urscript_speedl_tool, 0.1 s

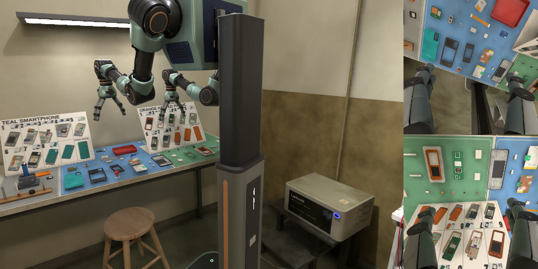R -178 278 1393, 0 100 0, -83 0 -56, 126, tips 0 -75 146, 12 74 147, -12 74 147. L -466 225 1198, 0 100 0, 66 0 75, 126, tips 0 75 145, 12 -74 147, -12 -74 147. Base. Camera 511, -1 27 96, 100 3 0

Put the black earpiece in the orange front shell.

speedl(in_tool([0.005, 0.011, 0.110, 0.00, 0.01, 0.04]), a=5) # right
rq_move(22) # right
set_thumb([0.000, 0.060, 0.000]) # right
set_index([0.000, -0.060, 0.000]) # right
set_middle([0.000, -0.060, 0.000]) # right
speedl(in_tool([0.000, 0.000, 0.000, 0.00, 0.00, 0.00]), a=5) # left
rq_move(0) # left
set_thumb([0.000, 0.000, 0.000]) # left
set_index([0.000, 0.000, 0.000]) # left
set_middle([0.000, 0.000, 0.000]) # left
set_base([0.000, 0.000, 0.00])
